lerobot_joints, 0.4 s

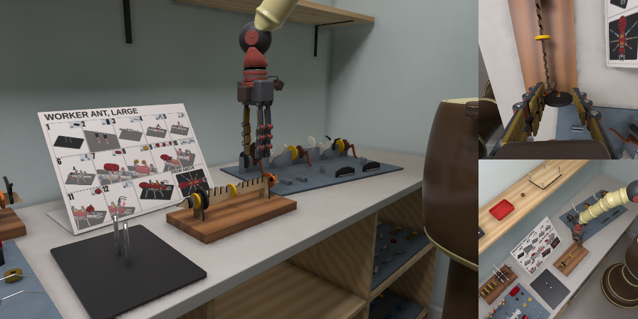R joints -52 24 40 79 0 37 -54, 395 473 159, 0 -1 -100, 95 30 0, 48. Torso joints 352. Base. Camera -431 849 338, 90 -36 -23, -37 -93 0
{"j1.pos": -52.5, "j2.pos": 24.5, "j3.pos": 39.8, "j4.pos": 79.1, "j5.pos": -0.5, "j6.pos": 36.5, "j7.pos": -54.4, "grip.pos": 37, "t1.pos": 352.3, "forward.pos": 0.0, "left.pos": 0.0, "turn_left.pos": 0.0}

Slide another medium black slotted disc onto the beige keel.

{"j1.pos": -59.9, "j2.pos": 29.8, "j3.pos": 36.9, "j4.pos": 73.1, "j5.pos": -0.2, "j6.pos": 40.0, "j7.pos": -49.4, "grip.pos": 33, "t1.pos": 352.3, "forward.pos": 0.0, "left.pos": 0.1, "turn_left.pos": 0.0}
